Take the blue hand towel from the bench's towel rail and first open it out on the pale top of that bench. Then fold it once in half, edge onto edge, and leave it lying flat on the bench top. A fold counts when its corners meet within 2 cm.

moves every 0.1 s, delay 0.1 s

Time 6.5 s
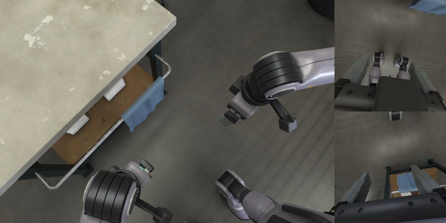C576 R544640283501600500433501426094e615596294 L478639236501600500567500574094e464595166

hold
R500502500 L500502500
R500506500e500506500 L500506500e500506500
R500512500e500512500 L500512500e500512500
R500517500e500517500 L500517500e500517500
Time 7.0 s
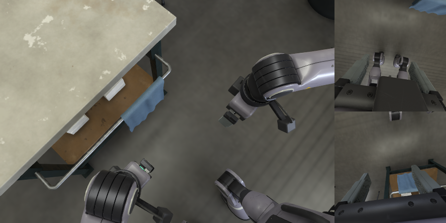C576 R544642283501600500433501426094e615597294 L478641236501600500567500574094e463596166

R500521500e500520500 L500521500e500520500
R500526500e500524501 L500526500e499524500
R500526500e500524501 L500526500e499524500
R500522500e500522500 L500522500e500522500
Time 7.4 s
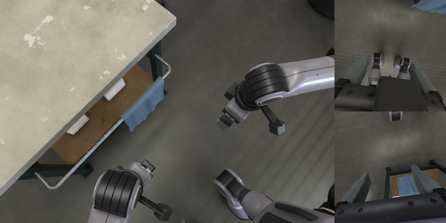C576 R544652283501600500433501426094e615605294 L478651236501600500567500574094e463605166

R500521500e500521500 L500521500e500521500
R500520500e500520500 L500520500e500521500
R500521500e500520500 L500521500e500520500
R500519500e500520500 L500519500e500520500
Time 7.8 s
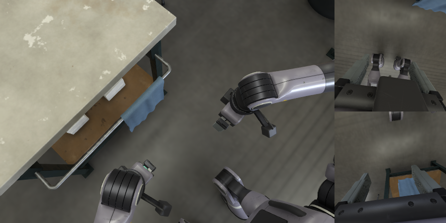C576 R544661283501600500433501426094e615615294 L478660236501600500567500574094e463614166

R500520500e500520500 L500519500e500520500
R500519500e500520500 L500519500e500519500
R500519500e500520500 L500520500e500519500
R500520500e500520500 L500520500e500520500
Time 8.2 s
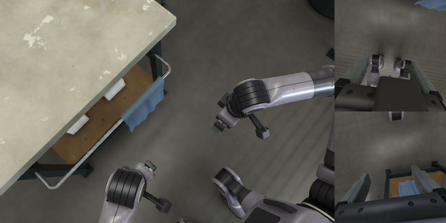C576 R544669283501600500433501426094e615623294 L478668236501600500567500574094e463623166

R500519500e500519500 L500519500e500520500
R500519500e500519500 L500519500e500520500
R500519500e500519500 L500520500e500519500
R500518500e500519500 L500518500e501518500
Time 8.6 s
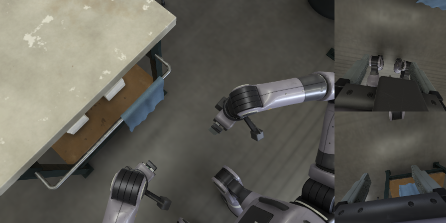C576 R544678283501600500433501426094e615632294 L478677236501600500567500574094e463631166

R500518500e500519500 L500518500e501519500
R500517500e500519499 L500517500e501519500
R500513500e500516499 L500513500e501516500
R500506500 L500506500e501508500
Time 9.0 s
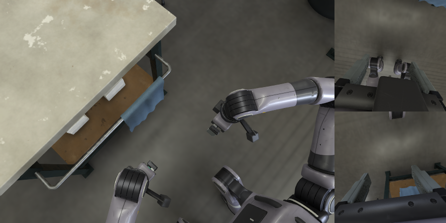C576 R544685283501600500433501426094e615640294 L478685236501600500567500574094e463640166

hold
hold
hold
hold
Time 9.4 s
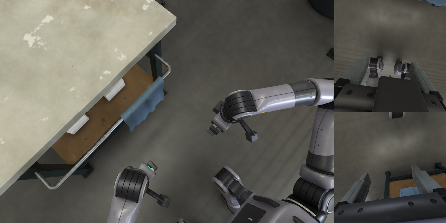C576 R544686283501600500433501426094e614642294 L478685236501600500567500574094e464641166

R500502501499502500496 L500500500
R497509504492515498500
R494516507484529496491
R492519509481535495500
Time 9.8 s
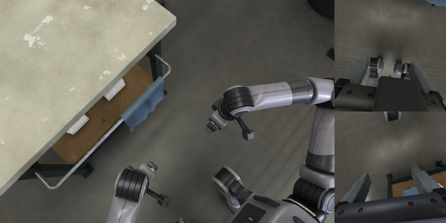C576 R543688284502600492422496437091e614643294 L478685236501600500567500574094e464641166

R491518509481535495496e497511504
R490517510481536495500e498512504
R490517510481536494496e500513504
R491517510480535491500e496513504
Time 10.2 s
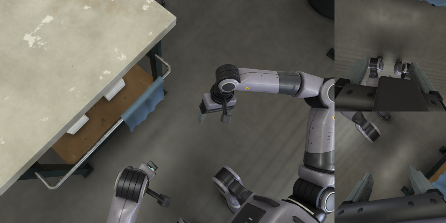C576 R539696288497593463401493488077e612649296 L478685236501600500567500574094e464642166

R491516510480533488496
R491516510480531486500
R491516510480531486495
R490516510480532485500
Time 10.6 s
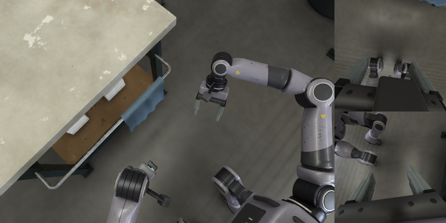C576 R535703292489579440408515536068e609655298 L478685236501600500567500574094e464641166

R490515511480532485496
R490515511480530484500
R490515512478529482496e489513501
R490515512477527481500
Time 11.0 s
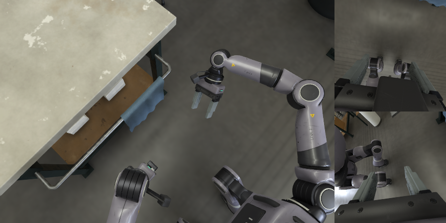C576 R531710297475563426440550563060e606662299 L478685236500600500567500574094e464641166

R490514512476526480496
R490515512476526480500
R489515513476526480496
R489515514475526480500
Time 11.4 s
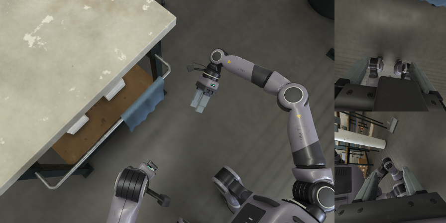C576 R527716302460544420485583554052e600669300 L478685236501600500567500574094e464642166

R489515513474524480496
R490514514473523480500
R490514514472522480496
R489515515472522480500
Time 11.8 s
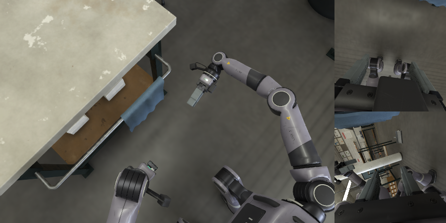C576 R522722308442528423526595515044e597679299 L478685236501600500567500574094e464642166

R489515515472521480496
R490516515471521481500
R490516516470521482496
R490516516468520483500
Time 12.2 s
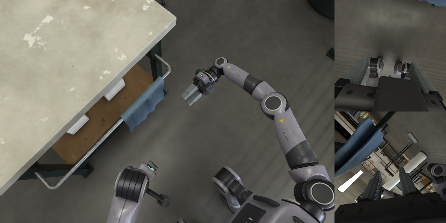C576 R518729315426516435548580464036e595687297 L478685236501600500567500574094e464642166

R490516516467519484496e496514495
R490516517467519484500
R490516518467519485496
R491517517467519485500
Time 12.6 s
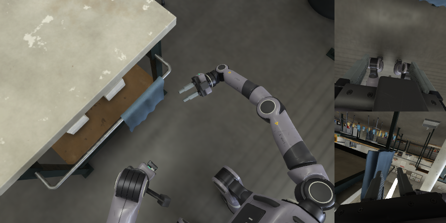C576 R513736322412508453546538420028e594694295 L478685236501600500567500574094e464641166

R491517516469518486500
R495511510481512491500
R499504504
hold
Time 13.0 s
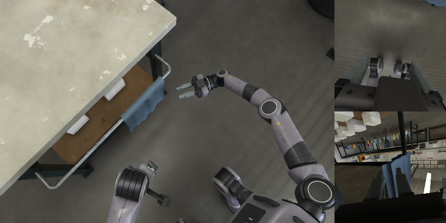C576 R510742327405509470530500405028e597696295 L478685236501600500567500574094e464641166

R500500500500500500500
hold
R497500499
R483498493
R469496487
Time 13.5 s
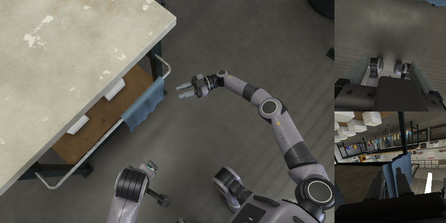C576 R509741327405509470530500405028e597696295 L478685236501600500567500574094e464641166

R466496484
R472498484
R478499484
R482499484
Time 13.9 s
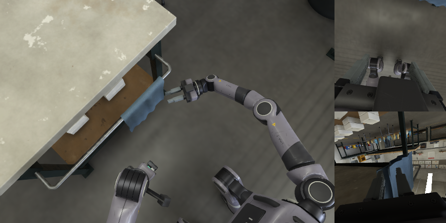C576 R496740320405509470530500405028e591695294 L478685236501600500567500574094e464641166

R490500490
R497500497
hold
R500500500500500500491
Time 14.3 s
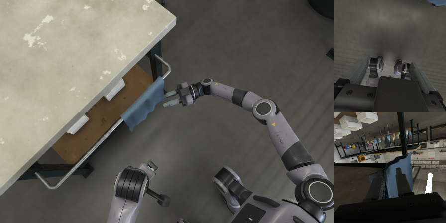C576 R492740317405509470530500405028e590695294 L478685236501600500567500574094e464641166

hold
hold
hold
R501500500500500500481
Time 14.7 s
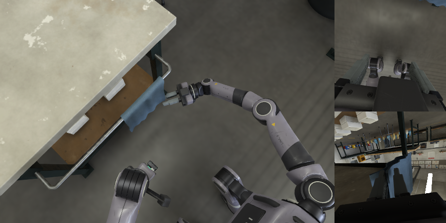C576 R492740317405509470530500405019e590695294 L478685236501600500567500574094e464641166

hold
hold
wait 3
R503487500501500497500e510480508 L499504497499486492500
R508473499502500494500 L498507494497471484495
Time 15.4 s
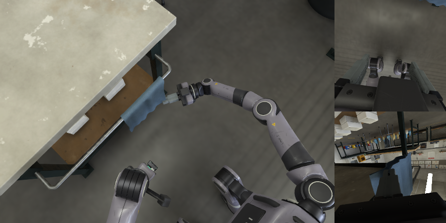C576 R493740317405509470530500405003e590695294 L478685236501600500567500574094e464641166

R511466498502500492500 L497507493496465481500
R511468497502499492500 L497506495496466482493
R510467496503499492500 L497507496496466482500
R510464495504499491500 L497507496495466481500
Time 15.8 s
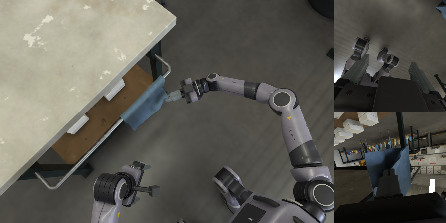C576 R497727316406519470530500405003e601679299 L477688233526597501525493597094e459647162

R510461493507498489500 L497506495492467481500
R511459491511497486500e517455497 L496506495489468481496
R511458490513497484500e516456493 L496505495487469480500e493510487
R511455489513497484500e513455490 L496505495486469480500
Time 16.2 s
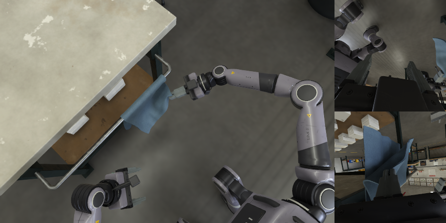C576 R501711313412538471533505406003e609661299 L476691232549587508475505597083e455653156

R510455489513497485500e507456487 L496505496487469480500
R509455489514496485500e503459485 L496505497486469480496
R505457489514495487500e499469487 L495505496484472480500
R501456488515494490500e496477490 L496504496481474479500
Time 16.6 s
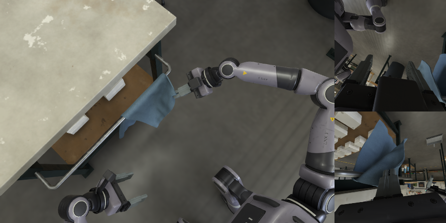C576 R506692309424561478539516409003e613643294 L474693230567572520440537571079e452658148

R498456487516492492500e493483492 L495505496480474478500
R497456487516492492500e489484492 L495504496481474478496
R495456488515492492500e484480489 L494505497481475477500
R494455487515492493500 L494504497480475477500
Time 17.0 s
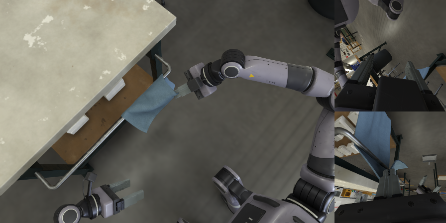C576 R506673303436575487551529419003e610634290 L472695228578555530437572530075e450663142

R493456487514493495500 L494504497479477476500
R490456486513494498500 L494503496479478475496
R488458486512495500500 L493505496479480475500
R486458486512495501500 L493505497478480474500
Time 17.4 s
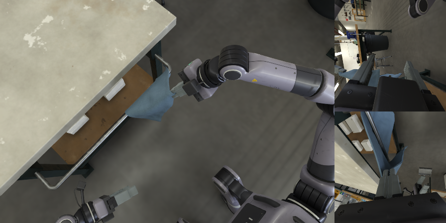C576 R502653298443582497561540432003e603624283 L469697227581538544465593486071e449667135

R486459486512495501500 L493504498479481474500
R486459486512495501500 L492504497479481474496
R486460486512495502500 L492504497479481473500
R487463486511496502500 L492505497479483472500
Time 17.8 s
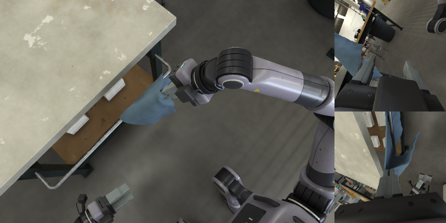C576 R496635292442581507565552445003e595617275 L466699225578523558511587452067e449670128

R488468487511496501500 L492506497480484470500e501501486
R488471487511496501500 L492505497480485469496
R488472486511497502500e484492477 L491505496480485469500
R488473487510497502500 L491505496481485470500
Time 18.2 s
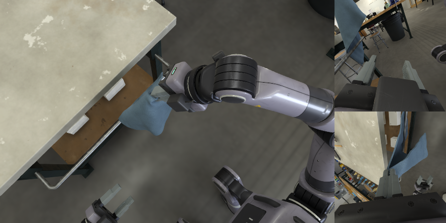C576 R491621286440578517568561458003e587611266 L462701224569511572557553438063e450671121

R491473486510496502500 L491505497482485471500
R495476486510496501500 L493504498483487474500e502497487
R502483486507496499500 L496504498489492483500e501496492
R509490486504496497500 L498501499497498494497
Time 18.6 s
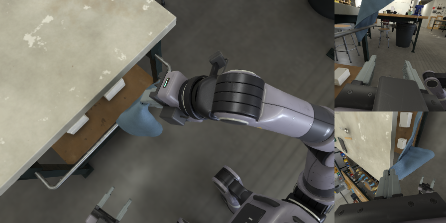C576 R487610280437574525568567471003e581609257 L459704223555506583583506445063e451672114

R515493486502496496500 L499501500500500500497
R515495486502496496500 L500500500500500501497
R510497491501497497500
hold
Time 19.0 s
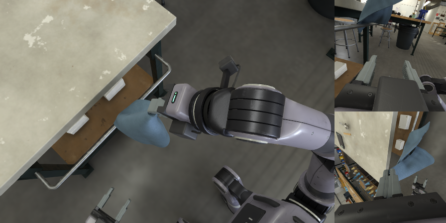C576 R492606274440576525573565478003e583607255 L458704222553505585585500447060e451671114

hold
hold
hold
hold
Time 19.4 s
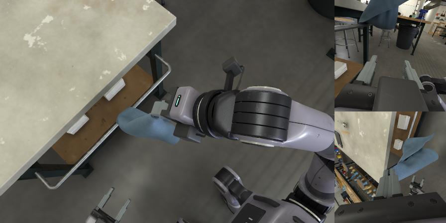C576 R493606273441577524574564479003e584607254 L458704222553506585585500447060e451671114

hold
hold
hold
hold
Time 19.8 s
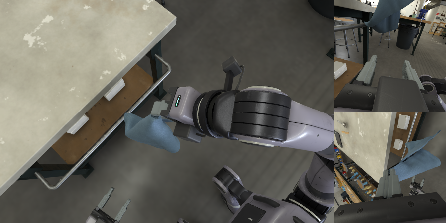C576 R493606273441577524574564479003e584607254 L458704222553506585585500447060e451671114

hold
hold
hold
hold
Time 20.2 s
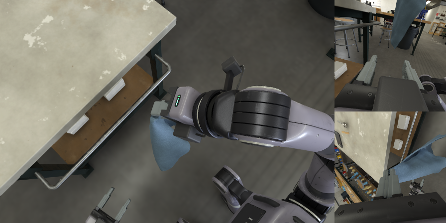C576 R493606273441577524574564479003e584607254 L458704222553506585585500447060e451671114

hold
hold
hold
hold
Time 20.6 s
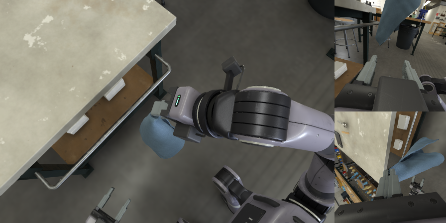C576 R493606273441577524574564479003e584607254 L458704222553506585585500447060e451671114

hold
hold
hold
hold
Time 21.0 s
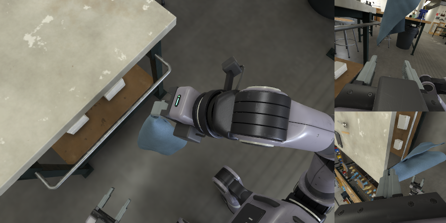C576 R493606273441577524574564479003e584607254 L458704222553506585585500447060e451671114

hold
hold
hold
hold
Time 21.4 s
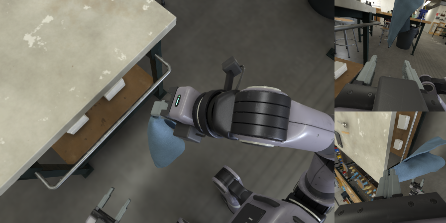C576 R493606273441577524574564479003e584607254 L458704222553506585585500447060e451671114

hold
hold
hold
hold
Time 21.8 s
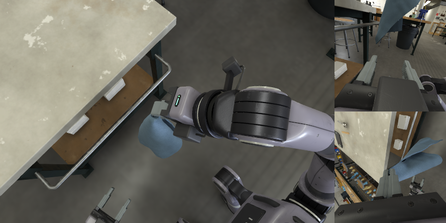C576 R493606273441577524574564479003e584607254 L458704222553506585585500447060e451671114

hold
hold
hold
hold
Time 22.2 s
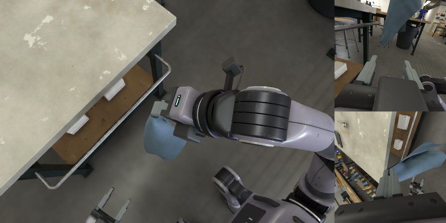C576 R493606273441577524574564479003e584607254 L458704222553506585585500447060e451671114

hold
hold
hold
hold
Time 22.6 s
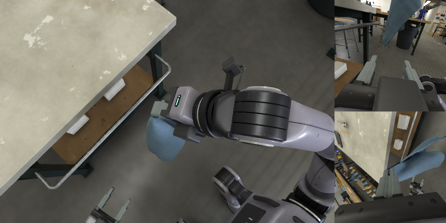C576 R493606273441577524574564479003e584607254 L458704222553506585585500447060e451671114

hold
hold
hold
hold
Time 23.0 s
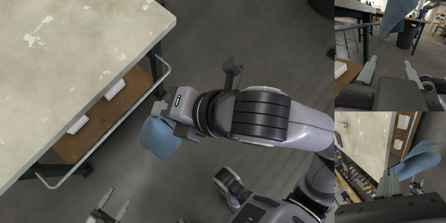C576 R493606273441577524574564479003e584607254 L458704222553506585585500447060e451671114

hold
hold
hold
hold
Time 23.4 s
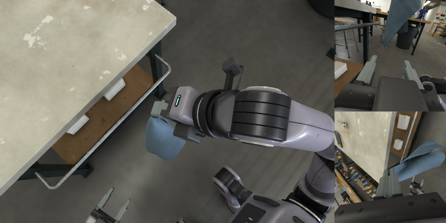C576 R493606273441577524574564479003e584607254 L458704222553506585585500447060e451671114

hold
hold
hold
hold
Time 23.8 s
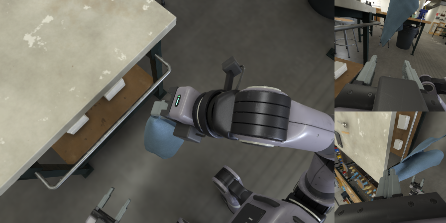C576 R493606273441577524574564479003e584607254 L458704222553506585585500447060e451671114

hold
hold
hold
hold
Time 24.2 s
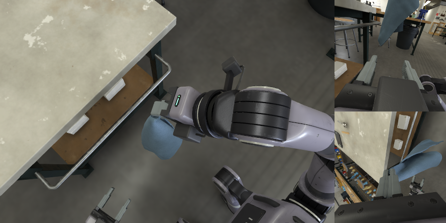C576 R493606273441577524574564479003e584607254 L458704222553506585585500447060e451671114

hold
hold
R500503497506489499500
R499506495511478498500
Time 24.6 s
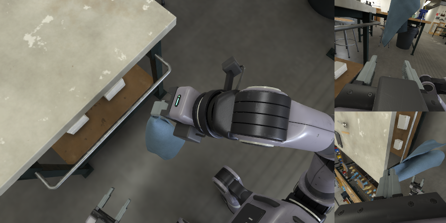C576 R493606273441577524574564479003e584607254 L458704222553506585585500447060e451671114

R500507495512473498500
R499507494511473498500
R500507494511473498500
R500507493512473498500
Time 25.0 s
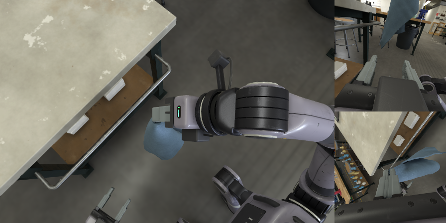C576 R493609271436576514577562517003e587608260 L458704222553506585585500447060e451671114

R501507494512473498500
R501507493512474497500
R501507494512474497500
R500508494512473498500
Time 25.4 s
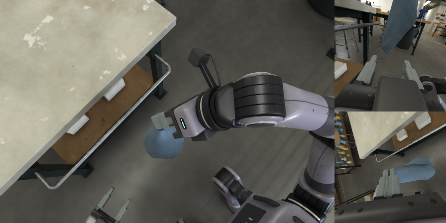C576 R493612268436577502565553555003e587612265 L458704222553506585585500447060e451671114

R501508495512473498500
R501508495512474498500
R501508493512474498500
R501508494512473497500
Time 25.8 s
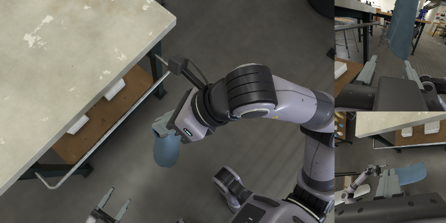C576 R493615266440580491538538584003e584615268 L458704222553506585585500447060e451671114

R502508495512473497500
R502507495511475498500
R501505497507484499500
hold
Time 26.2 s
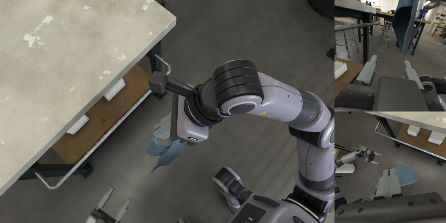C576 R494619263449584483503522598003e579617268 L458704222553506585585500447060e451671114

hold
hold
hold
hold
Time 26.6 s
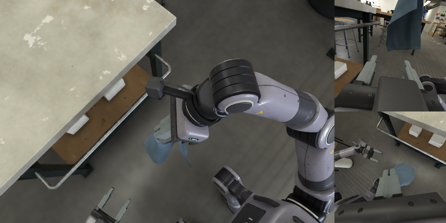C576 R494619263450585482499520598003e578617268 L458704222553506585585500447060e451671114

hold
hold
hold
hold
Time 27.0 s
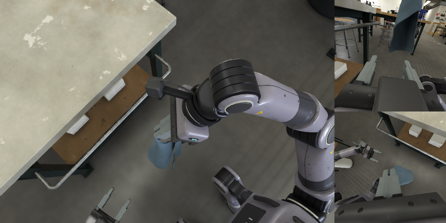C576 R494619263450585482499520598003e578617268 L458704222553506585585500447060e451671114

hold
hold
hold
hold
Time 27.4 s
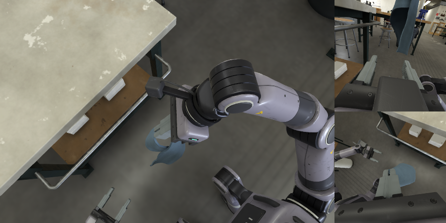C576 R494619263450585482499520598003e578617268 L458704222553506585585500447060e451671114

hold
hold
hold
hold
